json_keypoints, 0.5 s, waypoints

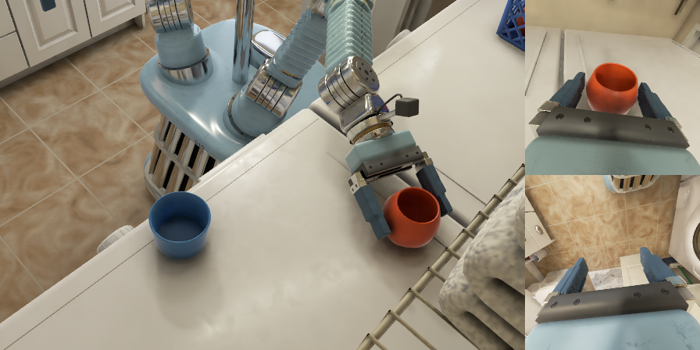R 424 -202 905, 0 0 -100, 0 100 0, 94. L 362 723 1020, 36 90 -26, 93 -37 0, 94. Camera 839 819 1645, -47 -37 -80, -70 71 9
{"right": {"points": [424.2, -201.8, 1025.5, 424.1, -258.9, 905.5, 424.1, -144.9, 905.4]}, "left": {"points": [318.7, 615.7, 1051.2, 414.5, 702.1, 1020.0, 309.0, 744.4, 1020.1]}}

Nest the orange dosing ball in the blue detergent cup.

{"right": {"points": [424.1, -202.1, 1025.4, 424.1, -259.2, 905.5, 424.0, -145.2, 905.4]}, "left": {"points": [321.2, 619.4, 1048.0, 414.7, 706.8, 1017.0, 313.9, 747.2, 1017.1]}}
